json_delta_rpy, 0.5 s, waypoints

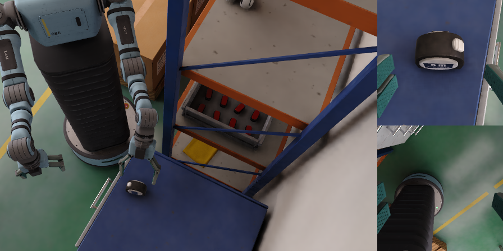R 553 -212 1126, 0 0 -100, 0 -100 0, 120. L 687 101 1168, 58 -33 -74, -49 -87 1, 106. Camera 1025 68 2367, -36 21 -91, 33 94 8

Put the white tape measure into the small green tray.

{"right": {"position": {"x": -0.3, "y": 0.1, "z": 0.1}, "rotation": {"roll": 0.0, "pitch": 0.1, "yaw": 0.0}}, "left": {"position": {"x": 28.0, "y": -13.9, "z": -26.1}, "rotation": {"roll": -2.8, "pitch": -5.7, "yaw": -0.7}, "grip": 0.55}}
